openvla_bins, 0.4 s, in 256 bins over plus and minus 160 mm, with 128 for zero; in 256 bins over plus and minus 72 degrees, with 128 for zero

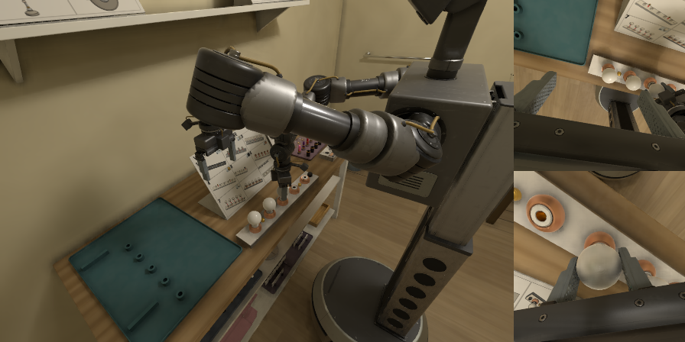R 108 90 960, 7 81 59, 11 58 -81, 51. L -114 -15 714, 7 81 59, 58 -51 63, 110. Base. Camera 722, -7 -81 -59

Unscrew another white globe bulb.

128 128 128 125 95 104 110 128 128 128 128 128 128 255 128 128 128
